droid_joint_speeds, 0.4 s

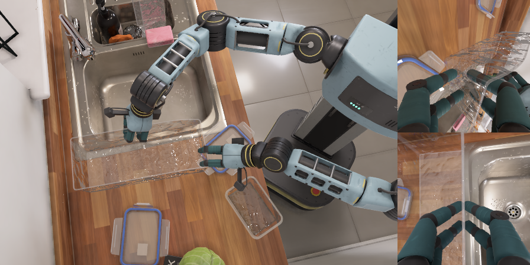R joints 53 74 -30 87 -114 94 -40, 517 -539 1021, 33 -17 -93, -72 -68 -13, 0, tips 18 -7 130, 19 7 130, -19 7 130, -19 -6 130. L joints 92 -16 -95 68 -110 37 44, 460 -329 1001, 32 -73 -61, 45 -45 77, 13, tips 19 12 127, 19 -17 129, -19 -7 125, -19 18 130. Torso joints 661. Camera 681 -208 1972, -27 -17 -95, -54 84 0

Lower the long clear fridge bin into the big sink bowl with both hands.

[-0.39, 1.00, -0.15, 0.59, 0.77, -0.52, 0.38, 1.00, 0.000, 0.000, 0.000, 0.000, 0.000, 0.000, 0.000, 0.000, 0.000, 0.000, 0.000, 0.000, 0.06, 0.09, 0.06, 0.39, 0.02, 0.10, 0.06, 1.00, 0.000, 0.000, 0.000, 0.000, 0.000, 0.000, 0.000, 0.000, 0.000, 0.000, 0.000, 0.000, 0.000]
